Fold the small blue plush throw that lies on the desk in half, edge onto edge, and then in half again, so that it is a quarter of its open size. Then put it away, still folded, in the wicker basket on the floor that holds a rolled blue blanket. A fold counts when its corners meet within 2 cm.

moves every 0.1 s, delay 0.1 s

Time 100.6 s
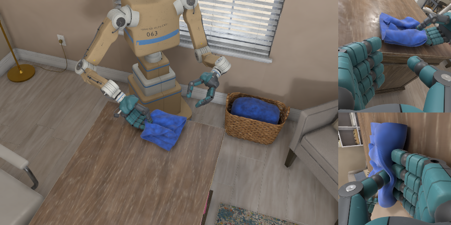C547 R473834539574553460453585525000t500481677i543505683m514505683r486505683l457505683e376816631 L538822572438539432423451542049t500539680i543465684m514465684r486465684l457465684e559831687

L494497486524488511500t500494499i500503500m500503500r500503500l500503500
L492499484523486511500t500487497i500507499m500507499r500507499l500507499
L491501483522485510500t500498500i500501500m500501500r500501500l500501500
L491502483522484509500t500492498i500504499m500504499r500504499l500504499
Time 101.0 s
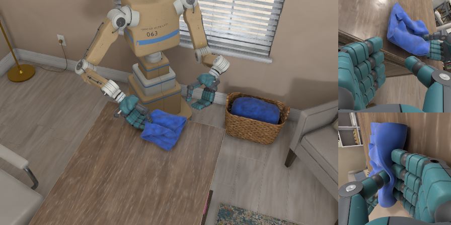C547 R473834539574553460453585525000t500481677i543505683m514505683r486505683l457505683e376816631 L535823565442553438429430505035t500531679i543469683m514469683r486469683l457469683e556824677

L491502483521484508500t500505502i500498501m500498501r500498501l500498501
L492502484519485507500
L494502487516488506500
L495500490513490505500i500499500m500499500r500499500l500499500
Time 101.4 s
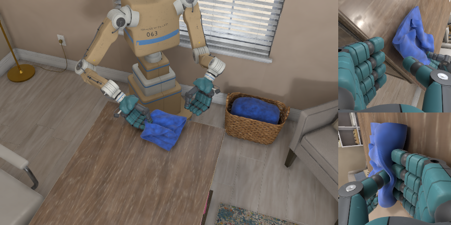C547 R473834539574553460453585525000t500481677i543505683m514505683r486505683l457505683e376816631 L531825557448565445441426468037t500532680i543469684m514469684r486469684l457469684e553815667

L496500493511492504500t500502500
L496499494508493503500
L498499497505496502500
hold
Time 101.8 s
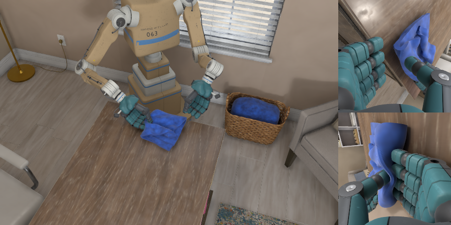C547 R473834539574553460453585525000t500481677i543505683m514505683r486505683l457505683e376816631 L530826553450571450450429450040t500534680i543468683m514468683r486468683l457468683e552810663

hold
hold
L495501494
L490504488
